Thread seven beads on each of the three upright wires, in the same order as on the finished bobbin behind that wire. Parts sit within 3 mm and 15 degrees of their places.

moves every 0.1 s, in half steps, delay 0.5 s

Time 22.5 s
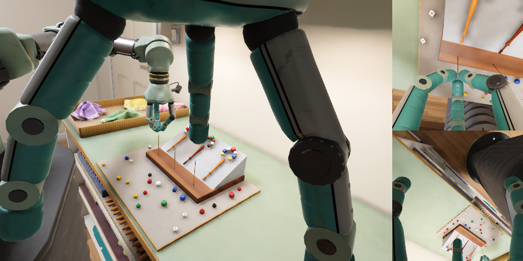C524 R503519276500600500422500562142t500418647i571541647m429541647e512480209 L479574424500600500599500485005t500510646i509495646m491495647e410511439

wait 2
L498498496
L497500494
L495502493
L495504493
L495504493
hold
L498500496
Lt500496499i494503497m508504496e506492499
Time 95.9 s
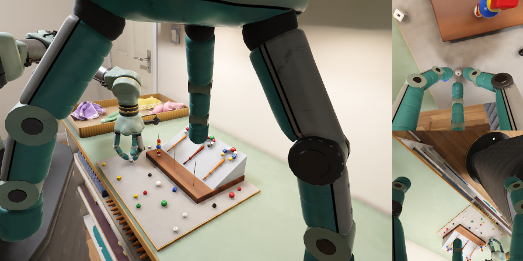C524 R503519276500600500422500562142t500418647i571541647m429541647e513479209 L455600418500600500583500444019t500518647i515491647m485492647e392519439

L499508496
L500512498
L498512498
L498512498
L498508498
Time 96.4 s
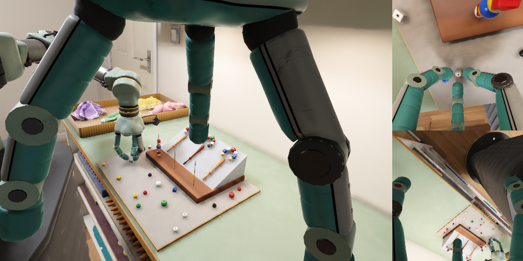C524 R503519276500600500422500562142t500418647i571541647m429541647e513479209 L456600418500600500583500444019t500518647i515491647m485492647e392519439

L498506498
hold
Lt500496500i496502500m504502500
Lt500495500i496503500
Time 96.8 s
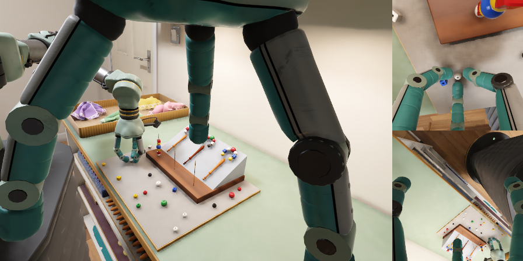C524 R503519276500600500422500562142t500418647i571541647m429541647e513479209 L456602418500600500583500444019t500518647i515491647m485492647e393520439

Lm505502500
Lt500498499i498502499m503501499
Lt500497499i495503498m505503498
hold
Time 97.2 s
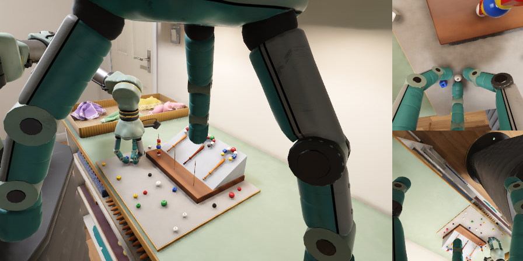C524 R503519276500600500422500562142t500418647i571541647m429541647e513479209 L456603418500600500583500444018t500517647i514491647m486492647e393520439

Lt500497499
hold
L498500498
L498496498
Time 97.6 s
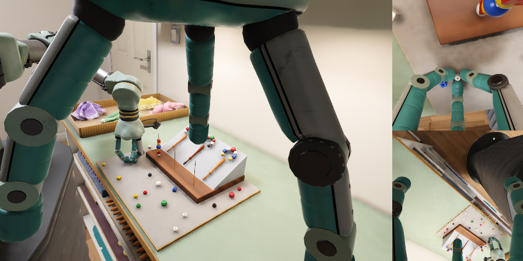C524 R503519276500600500422500562142t500418647i571541647m429541647e513479209 L456603418500600500583500444008t500512646i510494646m490494646e393520439

L498486498
L498472498
L498454498
L498436498
L502420498
L508408499500496500500
L514400500500488500500
